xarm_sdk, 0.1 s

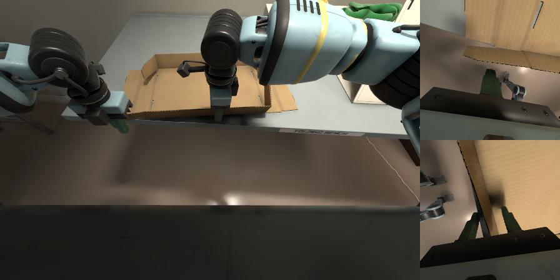R 519 -23 35, 10 0 -99, 99 4 10, 50. L 455 252 27, 0 0 -100, -1 -100 0, 0. Base. Head 0 60. Camera 212 0 386, 50 0 -87, 0 -100 0
right.set_servo_cartesian([518.8, -22.8, 35.4, 174.0, 0.1, 92.3])
right.set_gripper_position(385)
left.set_servo_cartesian([454.8, 251.8, 27.2, 180.0, 0.0, -0.3])
left.set_gripper_position(0)
base.move(0.0, 0.0, 0.0)
head.move(0.1, 60.3)

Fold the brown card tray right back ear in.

right.set_servo_cartesian([518.8, -22.8, 35.3, 174.0, 0.1, 92.3])
right.set_gripper_position(76)
left.set_servo_cartesian([454.9, 251.8, 27.1, 180.0, 0.0, -0.3])
